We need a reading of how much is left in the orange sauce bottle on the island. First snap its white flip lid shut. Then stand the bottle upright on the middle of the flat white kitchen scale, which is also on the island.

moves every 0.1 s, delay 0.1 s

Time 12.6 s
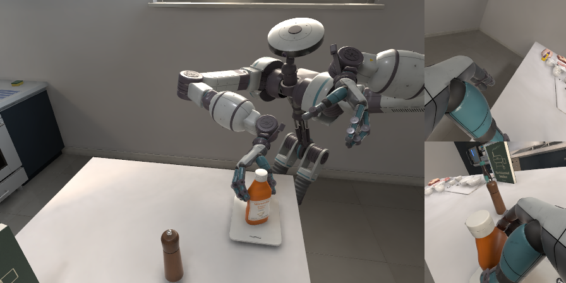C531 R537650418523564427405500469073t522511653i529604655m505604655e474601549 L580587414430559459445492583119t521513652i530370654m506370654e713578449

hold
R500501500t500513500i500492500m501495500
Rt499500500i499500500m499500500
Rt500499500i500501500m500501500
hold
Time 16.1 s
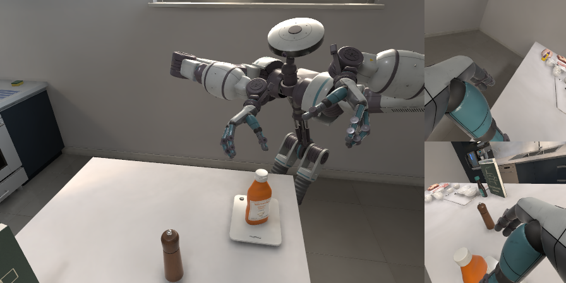C531 R529622442523564427405500470098t521498653i529617655m505617655e465584572 L580587414430559459445492583119t521513652i530370654m506370654e713578449

hold
hold
hold
hold
hold
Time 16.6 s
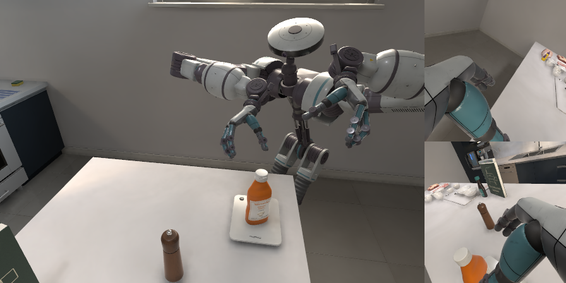C531 R529622442523564427405500470098t521498653i529617655m505617655e465584572 L580587414430559459445492583119t521513652i530370654m506370654e713578449

done
